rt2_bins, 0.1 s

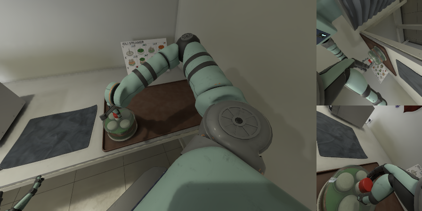R 428 -132 1137, -2 0 -100, 100 1 -2, 46, tips 13 11 104, 18 70 105, 4 69 106. L 369 224 1141, 90 -38 -21, 39 92 0, 81, tips 13 10 103, 18 -89 104, 3 -90 105. Base. Head -44 47. Camera 53 -54 1549, 49 -47 -73, -69 -72 1

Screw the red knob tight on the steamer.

0 128 127 128 128 128 168 107 128 128 128 128 128 128 128 128 128 128 128 128 128 128 128 0 128 128 128 128 128 128 128 128 128 128 128 128 128 128
